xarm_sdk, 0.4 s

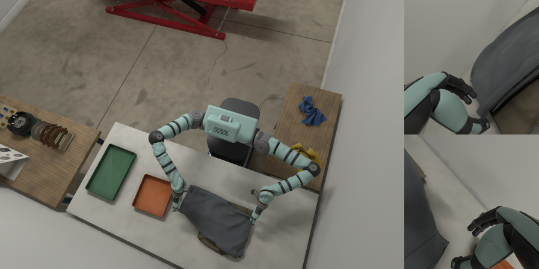R 653 -130 113, 5 0 -100, 100 0 5, 48, tips 13 9 104, 17 70 106, 4 70 106. L 557 317 71, 29 -2 -96, -95 7 -30, 36, tips 13 -15 104, 18 -64 105, 3 -64 105. Base. Camera 638 178 1580, -30 -22 -93, -37 92 -10
right.set_servo_cartesian([653.4, -130.0, 112.7, 176.9, 0.0, 89.8])
right.set_gripper_position(511)
right.move_thumb(12.7, 8.8, 104.3)
right.move_index(17.3, 69.9, 105.6)
right.move_middle(3.8, 69.9, 105.7)
left.set_servo_cartesian([556.7, 317.2, 70.5, -162.8, -0.1, -94.2])
left.set_gripper_position(382)
left.move_thumb(12.9, -15.2, 104.3)
left.move_index(18.0, -64.3, 104.8)
left.move_middle(3.3, -63.8, 105.0)
base.move(0.0, 0.0, 0.0)

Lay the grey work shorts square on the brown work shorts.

right.set_servo_cartesian([653.2, -130.1, 112.8, 176.9, 0.0, 89.8])
right.set_gripper_position(507)
right.move_thumb(12.6, 9.1, 104.3)
right.move_index(17.3, 70.0, 105.6)
right.move_middle(3.9, 69.9, 105.6)
left.set_servo_cartesian([554.5, 334.2, 101.7, -166.9, -0.2, -95.8])
left.set_gripper_position(380)
left.move_thumb(12.8, -15.4, 104.3)
left.move_index(17.6, -64.3, 104.8)
left.move_middle(3.3, -63.9, 105.1)
